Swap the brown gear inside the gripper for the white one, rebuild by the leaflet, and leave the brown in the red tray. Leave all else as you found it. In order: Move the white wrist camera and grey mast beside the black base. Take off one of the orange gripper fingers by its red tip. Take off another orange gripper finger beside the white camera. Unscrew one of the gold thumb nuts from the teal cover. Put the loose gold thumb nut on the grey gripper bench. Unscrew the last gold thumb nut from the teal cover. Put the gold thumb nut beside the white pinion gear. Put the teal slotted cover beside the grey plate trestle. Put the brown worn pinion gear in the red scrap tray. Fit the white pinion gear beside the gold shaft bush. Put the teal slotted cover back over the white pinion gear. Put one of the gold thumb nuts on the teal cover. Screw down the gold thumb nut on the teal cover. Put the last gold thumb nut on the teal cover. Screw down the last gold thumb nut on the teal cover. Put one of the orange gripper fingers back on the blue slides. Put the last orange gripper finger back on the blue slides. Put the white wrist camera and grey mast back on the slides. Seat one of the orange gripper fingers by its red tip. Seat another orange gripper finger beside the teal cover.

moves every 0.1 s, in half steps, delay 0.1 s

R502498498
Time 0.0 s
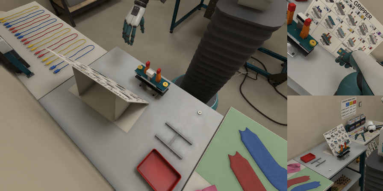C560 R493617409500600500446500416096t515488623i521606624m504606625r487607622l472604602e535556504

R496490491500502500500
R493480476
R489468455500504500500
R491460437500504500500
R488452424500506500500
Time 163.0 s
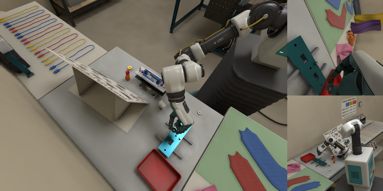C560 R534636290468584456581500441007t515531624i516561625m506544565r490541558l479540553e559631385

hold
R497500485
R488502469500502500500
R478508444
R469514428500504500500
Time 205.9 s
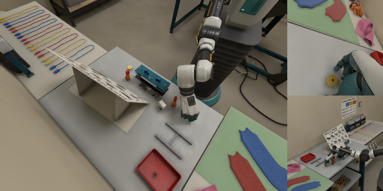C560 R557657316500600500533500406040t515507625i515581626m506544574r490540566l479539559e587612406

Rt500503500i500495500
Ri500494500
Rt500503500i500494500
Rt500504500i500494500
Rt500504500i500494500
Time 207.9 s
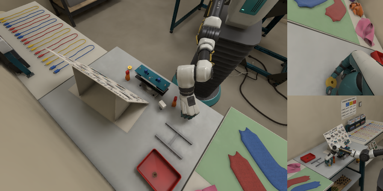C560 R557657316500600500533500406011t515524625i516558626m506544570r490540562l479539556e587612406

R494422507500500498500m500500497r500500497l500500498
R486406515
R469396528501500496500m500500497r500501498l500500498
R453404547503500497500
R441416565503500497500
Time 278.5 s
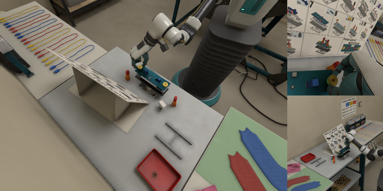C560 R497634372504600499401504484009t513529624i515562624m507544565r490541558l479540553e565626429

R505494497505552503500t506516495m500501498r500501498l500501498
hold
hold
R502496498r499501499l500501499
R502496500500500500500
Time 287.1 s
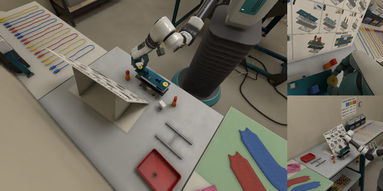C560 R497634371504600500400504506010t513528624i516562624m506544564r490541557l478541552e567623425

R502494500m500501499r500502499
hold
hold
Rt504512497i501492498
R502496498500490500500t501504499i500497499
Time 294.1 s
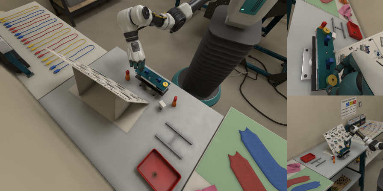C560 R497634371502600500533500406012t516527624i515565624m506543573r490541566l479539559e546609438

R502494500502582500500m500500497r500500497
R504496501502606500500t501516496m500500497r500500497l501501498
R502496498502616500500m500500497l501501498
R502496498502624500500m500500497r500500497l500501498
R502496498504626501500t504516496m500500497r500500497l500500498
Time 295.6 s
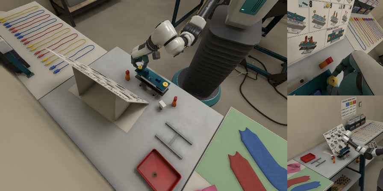C560 R497634371503600500402503518010t514528624i515562624m506545563r490542556l478542551e568620421

hold
hold
hold
Rt504515496i501491497
R502494498500488498500t502507499i501496499
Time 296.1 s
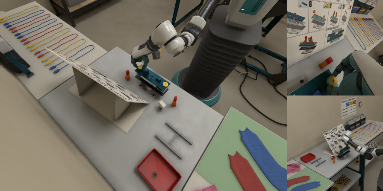C560 R497634371503600500402503518010t515528624i515562624m506545563r490543556l478542551e568620421

R502494498500450498500t500499500i500501500
R502494500498408500500t500497500i500502500
R504496501498382500500t500496500i500504500
R503496503496374499500
R504496501496372499500i500502500
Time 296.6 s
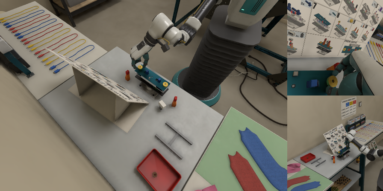C560 R497633371503600501408503460016t515524625i515566625m506545563r490543556l478542551e565626429

R504496501496372499500t500499500i500502501m500499504r500498503l500500502
R504496501496374499500m500498507r500498506l501498505
R504496501496378499500t500506500i499498501m500499511r500498510l501497508
R504496501494386499500t500503500i500499500r500499507
R504496501495398497500t501509498i501493498m500500503r500500503l500499503
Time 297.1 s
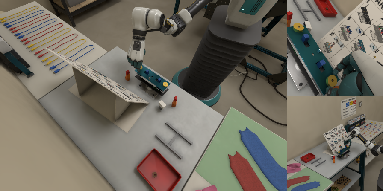C560 R497634371502600502486502401015t515526625i515568626m506543572r490540564l479540557e550621443

R502496502497414497500t500503499i500496499m500500501r500500501l500500501
R502494500496448499500t500509498i501492498m500500499r500500499l500500499
R504494501498490500500t501513497i502487497m500500497r500500497l500500497
R505496503500540500500t501516496i502485496l501500497
R505496503502576500500m500500497r500500497
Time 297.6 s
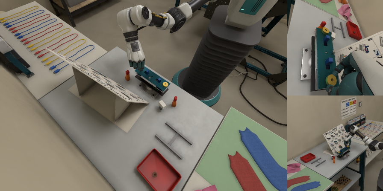C560 R497634371502600500530500404010t515529624i516564625m506543572r490540564l479539557e546609438

R505496503504600501500m500500497r500500497l501501498
R506496501504614501500t504515496m500500497l500500498
R506496499502622500500t505514496m500500497r500500497l500500498
R506496499502626500500t505513496i502487496m500500497r500501497l500500498
R504496499504628501500t505512497i502489497m500500497l500501498
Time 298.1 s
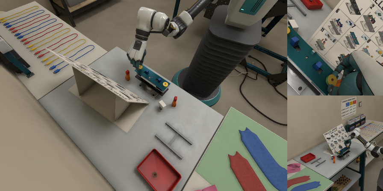C560 R497634372503600500446502416009t513529624i515563625m507544567r490540560l479539554e553625443

R505496497504628499500t505511497i502490497m500500497r500501498l500501498
R505496497504626501500m500501498r500501498
R503496495504626501500t505510498i501491498
R505494495506596501500t502505499i500496499r500501500
R505494495504552501500t500501500i500501500m500499501r500499501l500500501
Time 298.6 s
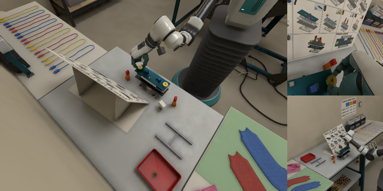C560 R497634372504600500400504504011t513528624i515563625m507544564r490541557l479541552e567624425

R503496497500486500500t501498500i500502500
R502496498498428500500t502496500i501504500
R502496500498390502500i500503500
R503496503496376501500t500497500i500503500
R503496503496372501500t501498500m500500504r500500502l501499502
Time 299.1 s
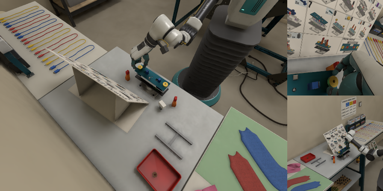C560 R497634371503600501405503468016t513524624i516568625m507543565r491540558l478541553e566625427

R503494503496374499500i500502500m500500506l501498503
R504494501496374499500t502500500m500500506r499501505l501498503
R504494501496374499500t501502500i499500500m500500506r500499505l500500505
R502494500494382499500t501505500i500496500r500500506
R502494500494394499500
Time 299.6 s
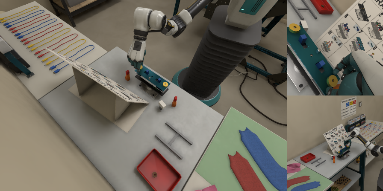C560 R497634371502600502480502402017t515524624i515570625m507543572r490540563l479539558e551623443

R502494500497406497500t500505500i500495500l500500501
R504494501496436499500t500503499i500498499
R504494501498474500500t501507498i501494498m500501498r500500498l500500498
R503496503500524500500t501513496i502489496m500500497r500500497
R503494503502564500500t501514496i502489497m500500497l501500497
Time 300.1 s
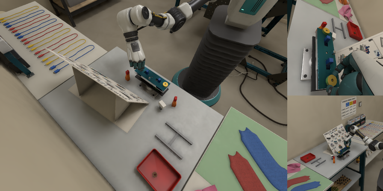C560 R497634371502600501532500405011t515528624i516564624m507544573r490540565l479539558e546609438

R503496503502592500500t501514496i501489497m500500497r500500497l501501497
R504496501502608500500m500500497r500500497
R504496501504618501500t503513497i501488497m500500497l500500498
R504496499504624501500t503514497m500500497r499500497l500500498
R502496498504626501500m500500497l500500498
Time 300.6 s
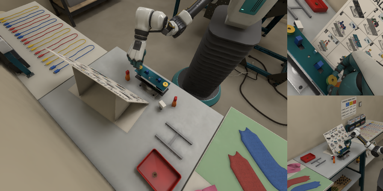C560 R497634371503600501453502412009t514529624i516563624m507543568r491540561l479540555e552624443

R504496499504626501500
R504496499504626501500t504515496m500500497r500501497l500501498
R504496499506626499500
R504496499506612499500t503510498i501493498m500500499r500500499l500500499
R504494499504570501500t501502500i500498500m500500501r500499501l500499501
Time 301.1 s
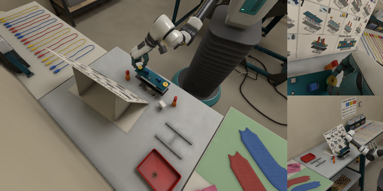C560 R497633372504600499400504497009t513529624i516562625m507544564r490541557l478541552e566625427

R503496497502512500500t500498500i500501500m500500502
R502496498500448500500t500496500i500503500r500500502
R502498500500402500500t500496500i500504500r500500501
R503496503498378500500i500503500
R503496503496374499500t501498500i500503500m500500502r500500502l501500502
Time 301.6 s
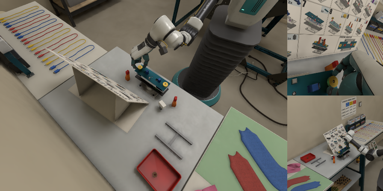C560 R497634371503600501403503476016t513524624i515567625m507544566r490540559l478540553e566625426

R504496501496374499500t502499500i500502500m500500505
R504496501496372501500i500502500m499500506l500500502
R504494501496376499500m499500506r500500502l500500502
R503494503494380499500t501506500i500497500r500500505l500499505
R502494502495392497500
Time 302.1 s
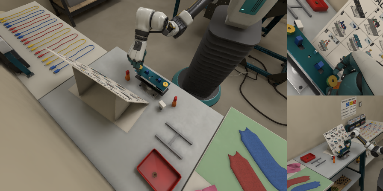C560 R497634371502600502471503404018t515523624i515570625m506543572r490540562l478540556e552624442

R502496502494402499500m500500501
R502494500496418499500t499500500i500496500
R504494499498454500500t500500499
Ri500496500
Rt500501500i500496500
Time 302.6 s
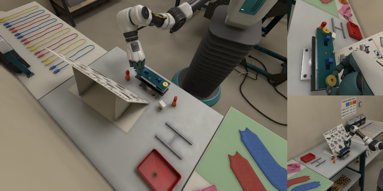C560 R497634371502600501533500406013t515526624i516565625m506543574r490540566l479539560e546609437

Rt500501500i500496500
Rt500505499i500497499
R503496503t501508498i501494498m500500497r500500497l501500498
Rt501508498
Rt501509498i501492498m500500497r500500497l501500497
Rm500500497r500500497l501500497
R505496503m500500497r500500497
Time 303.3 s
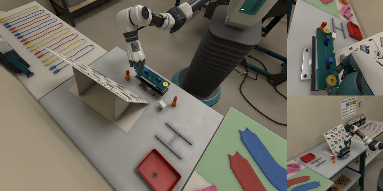C560 R497634371502600501533500406011t515527624i516563625m506543571r490540563l479539558e546608437

Ri501492498m500500497r500500497l500500498
Rt501509498m500500497r500500497l500500498
Rt502511498i502489497m500500497l500500498
Rt502512497i502488496m500500497r500501498l500501498
R506496501500502500500t502515496i502485495m500500497r500501498l500501498
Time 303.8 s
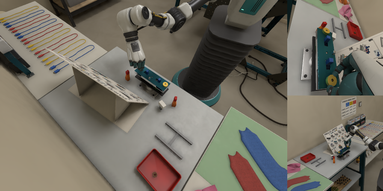C560 R497634371502600501533500406011t514527624i515563625m506543567r490540559l479539554e546609438

R506496501500530500500t502519494i503480493m500501498
R506494501502566500500t503520494m500501498r499501499l500501499
R505494503502596500500m500501499r499501499l500501499
R506494501502612500500t505520494m500501499
R506494501502622500500
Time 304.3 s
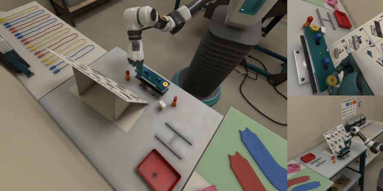C560 R497634371503600501499501400010t512528624i515562625m506544563r490541557l478541552e548618443

R506494501504626501500t506519495r500502499l500501499
R506496501504628501500
R506496499504628501500
R504496499504628501500
R505496497506626501500
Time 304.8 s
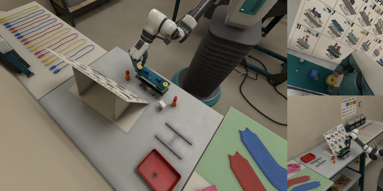C560 R497634372504600500414503449010t513529624i515563625m506545563r490543556l478542551e561627434

R505496497506608501500
R505494497503566503500t507520494
hold
hold
hold
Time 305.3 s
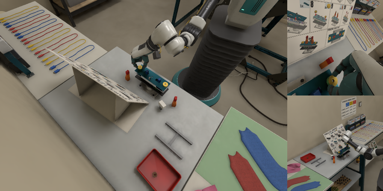C560 R497633371503600500401503517010t513529624i515562625m506545563r490543556l478542551e568620421

R504496499t504512497i502488496
R504498499t500502500i500498500
Rt500498500i500502500
R504498501500490500500t500496500i500503500
R502498500498452500500t500494500i500506500m500500502r500499501l500499501
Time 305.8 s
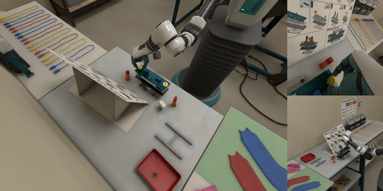C560 R497634371503600500401503517012t513528625i515564626m506545563r490543556l478542551e569620421

R502498502498410500500t501495500i500506500r500499502
R502496502496384499500t501498500m500498507r500497506l500499505
R502496502496378499500i500502500m500498508r500498508l501500506
R502496500496374499500t501500500m500499508l501499505
R504498499496374499500t501500500i500499500m500500505r500500504l501499504
